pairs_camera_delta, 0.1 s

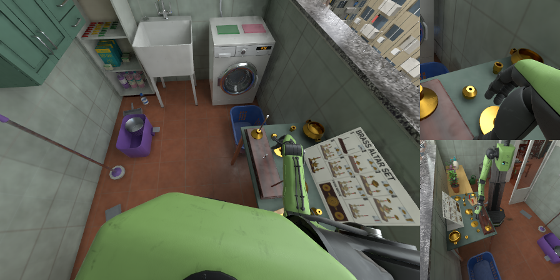R 389 23 808, -14 24 96, 77 -58 26, 56, tips 15 11 125, 24 82 126, 6 83 125, -10 40 66. Base. Camera 884, 0 -48 -88

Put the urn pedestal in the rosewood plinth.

position x=+25 y=+43 z=-23 rotation rx=-1.7 ry=+2.5 rz=+2.6 grip=-1 thumb thumb_x=+0 thumb_y=+0 thumb_z=+0 index index_x=+0 index_y=+0 index_z=+0 middle middle_x=+0 middle_y=+0 middle_z=+0 ring ring_x=+0 ring_y=+0 ring_z=-1 | base forward=+0 left=+0 turn_left=+0.0
